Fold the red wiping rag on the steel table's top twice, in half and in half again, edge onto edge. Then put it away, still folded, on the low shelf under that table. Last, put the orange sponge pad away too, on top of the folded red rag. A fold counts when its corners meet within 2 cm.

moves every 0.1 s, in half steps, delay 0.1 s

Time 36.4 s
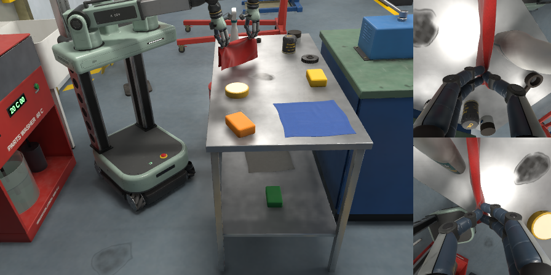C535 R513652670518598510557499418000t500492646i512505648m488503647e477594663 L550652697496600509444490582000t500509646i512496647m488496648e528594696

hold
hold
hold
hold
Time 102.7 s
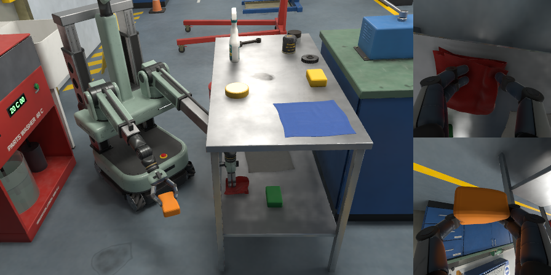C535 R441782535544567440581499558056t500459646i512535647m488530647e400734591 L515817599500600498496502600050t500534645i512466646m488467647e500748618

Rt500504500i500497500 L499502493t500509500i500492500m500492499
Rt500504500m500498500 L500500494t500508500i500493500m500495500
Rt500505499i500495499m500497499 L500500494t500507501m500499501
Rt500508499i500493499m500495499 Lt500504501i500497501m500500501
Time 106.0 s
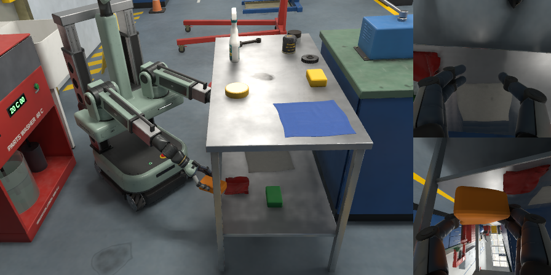C535 R494785570573568489515500599057t500459645i512535647m488531647e429737592 L512785652500600497504503600058t500538645i512464647m488463647e491721667

R591526588500452500500
R586536592500454500500t500508499
R582544593500460500500t500506500i500495500m500496500
R579552593t500505500i500496500m500497500
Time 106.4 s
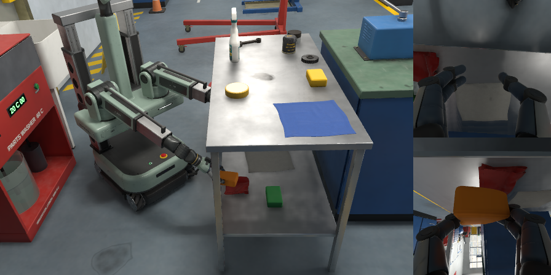C535 R508791585573568507490500600057t500459646i512535647m488531647e442741594 L512785652500600498504502600058t500538645i512464647m488463647e491721667

R574560584502486499500t500504500m500498500
R567570569i500496499
R553576550i500495499m500497499
R537572529t500507499i500494499m500496499
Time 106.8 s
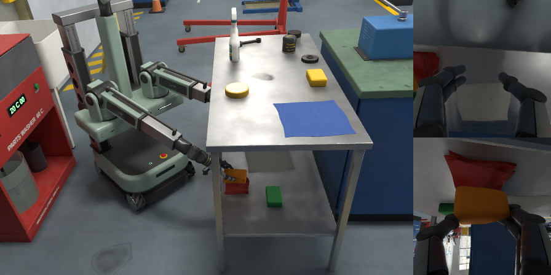C535 R518803596573567510487500599058t500458646i512536647m488532647e452751601 L512785652500600498504502600058t500538645i512464647m488463647e491721667

R523562512t500508499i500493499m500494499
R515550503t500509499
R508536501t500508499
R506520500t500506499m500495499
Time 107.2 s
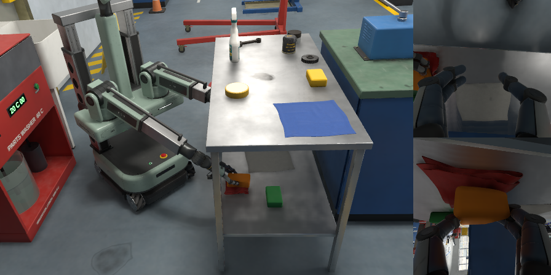C535 R521811597573567510487500599056t500460645i512535647m488531647e456759602 L512785652500600498504502600058t500538645i512464647m488463647e491721667

Rt500505500i500495500m500497500
Rt500504500i500496500
Rt500504500
Rm500497499
Rt500507499i500494499m500496499
Rt500505499i500496499m500498499
Rt500497500i500505500m500508500
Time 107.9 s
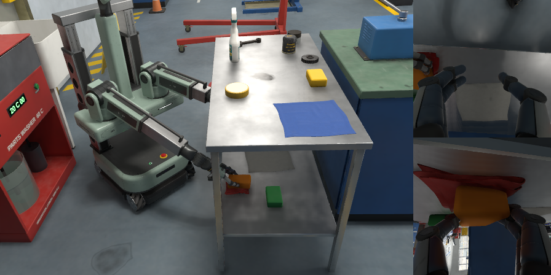C535 R521811597573567510487500599058t500459645i512536647m488532647e456760602 L512785652500600498504502600058t500538645i512464647m488463647e491721667

Rt500487500i500516500m500520500
Rt500485500i500519500m500523500
Rt500487500i500517499m500519499
Rt500493500i500509499m500510499
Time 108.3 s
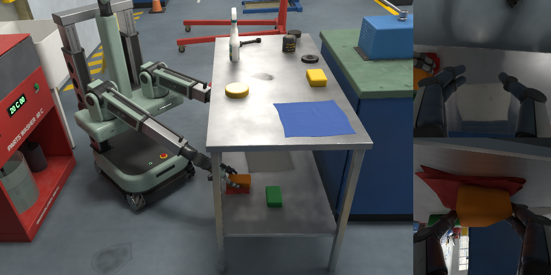C535 R521811597573567510487500599093t500444646i512554647m488553647e456760602 L512785652500600498504502600058t500538645i512464647m488463647e491721667

Rt500498500i500503500
Rm500501500
Ri500499500
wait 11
R487484498t500494500i500506500m500506500
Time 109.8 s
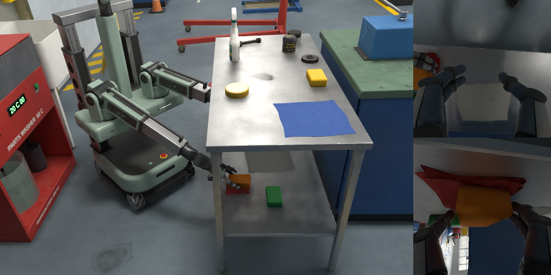C535 R521811597573567510487500599098t500442646i512557647m488557647e456760602 L512785652500600498504502600058t500538645i512464647m488463647e491721667

R461450494
R432420484
R414404473
R405402459
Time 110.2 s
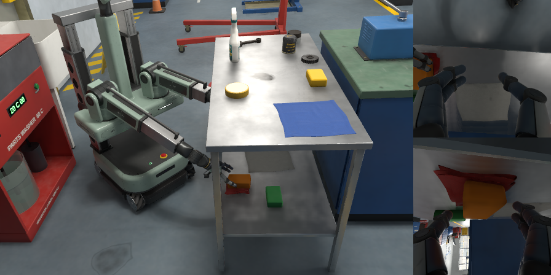C535 R512802594573567510487500599109t500436646i512562647m488563647e448751601 L512785652500600498504502600058t500538645i512464647m488463647e491721667

R405406447
R405412437
R405414431
R418428441
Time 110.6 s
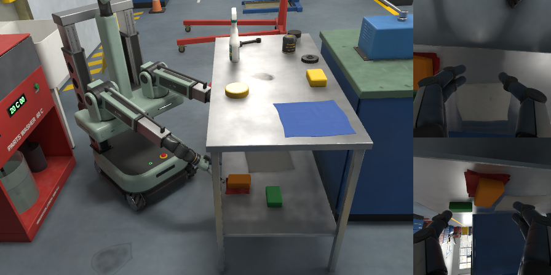C535 R497787585573567510487500599110t500436646i512562647m488563647e434739594 L512785652500600498504502600058t500538645i512464647m488463647e491721667

R445452460
hold
hold
hold
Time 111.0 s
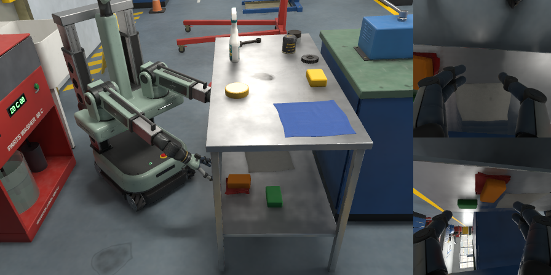C535 R490781580573567510487500599110t500436646i512562647m488563647e428734590 L512785652500600498504502600058t500538645i512464647m488463647e491721667

hold
hold
hold
hold
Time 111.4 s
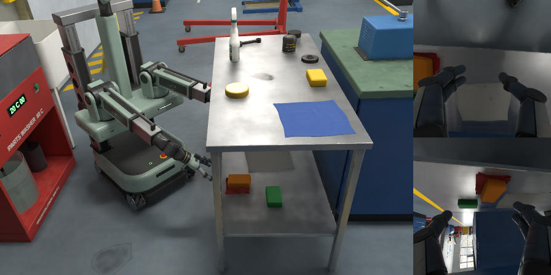C535 R490781580573567510487500599110t500436646i512562647m488563647e428734590 L512785652500600498504502600058t500538645i512464647m488463647e491721667

hold
hold
hold
hold
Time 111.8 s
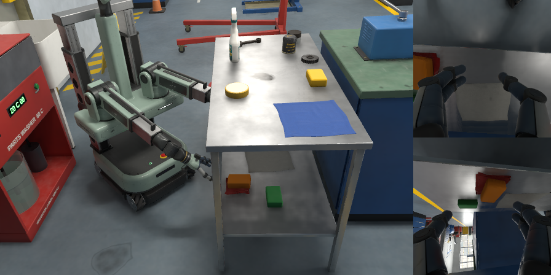C535 R490781580573567510487500599110t500436646i512562647m488563647e428734590 L512785652500600498504502600058t500538645i512464647m488463647e491721667

done
